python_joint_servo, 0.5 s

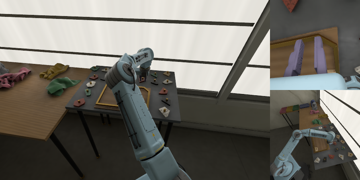R joints -6 59 -61 72 29 81 141, 654 -252 910, 10 -9 -99, -61 -79 1, 21. Torso joints 448. Base. Head -27 40. Camera 16 146 1446, 68 -35 -64, -45 -89 0
arm.servo_j([-0.103, 1.024, -1.061, 1.263, 0.499, 1.420, 2.457])
arm.gripper.move(0.021)
torso.move(0.448)
base.move(0.000, 0.000, 0.000)
head.move(-0.470, 0.698)

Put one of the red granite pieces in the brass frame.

arm.servo_j([0.132, 1.201, -1.015, 0.725, 0.404, 1.704, 2.561])
